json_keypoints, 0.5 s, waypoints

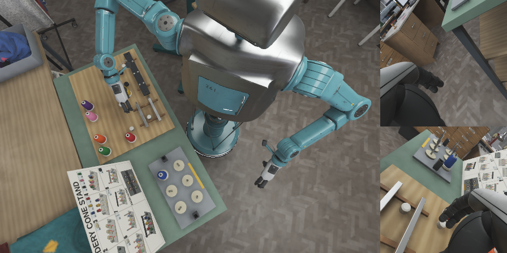R 259 -419 114, 0 0 -100, 76 65 0, 59, tips 15 10 125, 21 84 126, 4 84 126. L 294 325 -14, 0 0 -100, -100 0 0, 96, tips 15 12 123, 21 -106 124, 4 -106 125. Base. Camera 477 44 928, -27 -15 -95, -41 91 -3
{"right": {"points": [258.5, -418.5, 234.1, 228.4, -444.4, 114.1, 288.7, -393.3, 114.0], "thumb": [15.5, 9.6, 124.8], "index": [21.4, 83.7, 125.8], "middle": [3.8, 83.6, 125.8]}, "left": {"points": [294.5, 324.6, 105.6, 236.5, 324.5, -14.4, 352.5, 324.5, -14.4], "thumb": [15.2, 11.9, 123.1], "index": [21.2, -105.6, 124.3], "middle": [4.1, -106.2, 125.3]}, "base": [0.0, 0.0, 0.000]}

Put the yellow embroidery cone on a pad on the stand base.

{"right": {"points": [181.3, -512.4, 228.6, 163.9, -547.5, 108.5, 199.1, -476.9, 108.7], "thumb": [15.3, 9.4, 124.8], "index": [21.4, 83.9, 125.8], "middle": [3.9, 83.7, 125.7]}, "left": {"points": [294.4, 324.5, 105.7, 236.4, 324.5, -14.3, 352.4, 324.5, -14.3]}, "base": [-0.1, 0.2, 0.000]}
